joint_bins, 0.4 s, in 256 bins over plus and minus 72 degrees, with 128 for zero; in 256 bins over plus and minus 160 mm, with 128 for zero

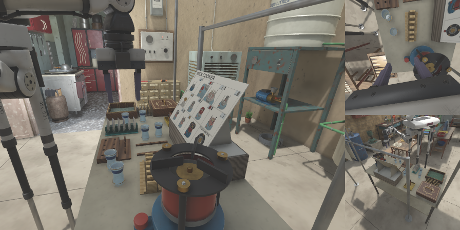R joints 63 113 -71 113 -62 97 109, 647 -4 353, 0 0 -100, 81 59 0, 60. Torso joints 687. Base. Camera 885 -407 471, -24 91 -35, 97 26 2

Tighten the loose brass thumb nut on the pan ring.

done
